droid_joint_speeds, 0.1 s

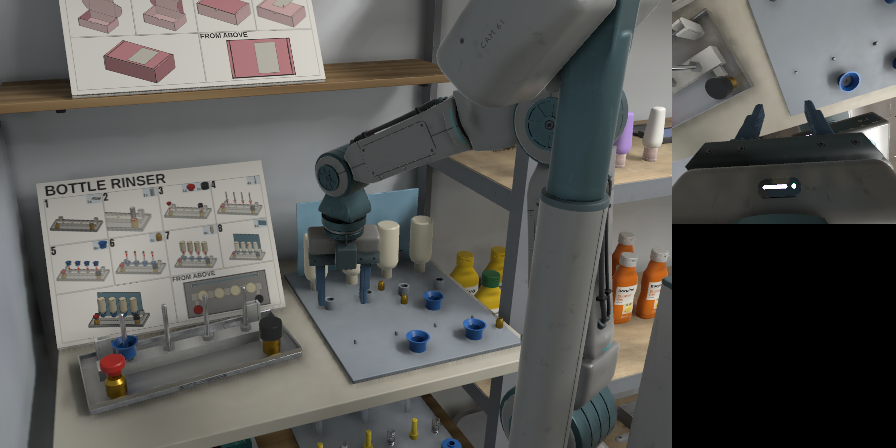R joints -21 0 6 118 -4 58 44, 403 162 127, 9 -2 -100, -26 -97 0, 58. Torso joints 329. Base. Camera -456 497 633, 87 -33 -38, -35 -94 0

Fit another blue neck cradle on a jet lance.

[0.27, -0.13, -0.28, 0.43, 0.03, -0.23, -0.53, 0.47, 0.000, 0.000, 0.000, 0.00]
